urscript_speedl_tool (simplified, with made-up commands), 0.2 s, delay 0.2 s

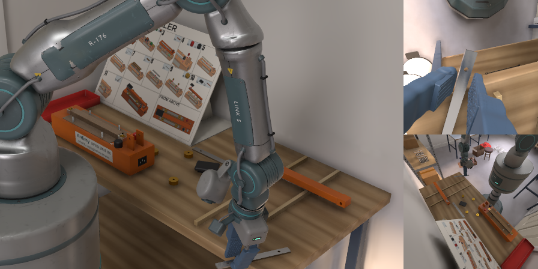R 100 875 1120, -10 96 25, -36 -27 89, 20. Base. Camera 895, 2 47 88, 100 -4 0

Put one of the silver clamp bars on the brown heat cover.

speedl(in_tool([0.003, 0.000, -0.001, 0.00, 0.00, 0.00]), a=5)
rq_move(193)
set_base([0.000, 0.000, 0.00])
